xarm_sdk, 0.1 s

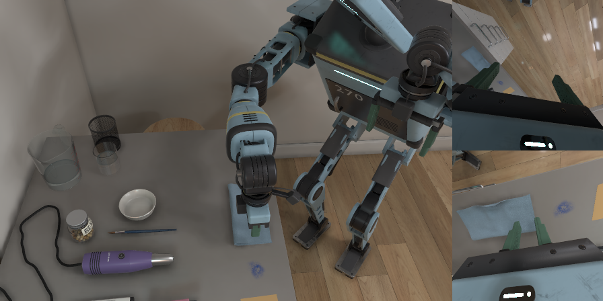R 634 -4 62, -4 -2 -100, 69 73 -4, 29. L 405 188 319, 0 0 -100, 0 100 0, 110. Camera 1143 350 917, -54 -48 -69, -66 75 0
right.set_servo_cartesian([633.7, -4.2, 61.9, -177.5, -0.7, 136.5])
right.set_gripper_position(224)
left.set_servo_cartesian([404.8, 188.5, 319.0, -180.0, 0.0, -180.0])
left.set_gripper_position(850)

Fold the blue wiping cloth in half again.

right.set_servo_cartesian([634.3, -5.0, 50.9, -178.0, -0.6, 136.0])
left.set_servo_cartesian([404.9, 188.6, 319.0, -180.0, 0.0, -180.0])
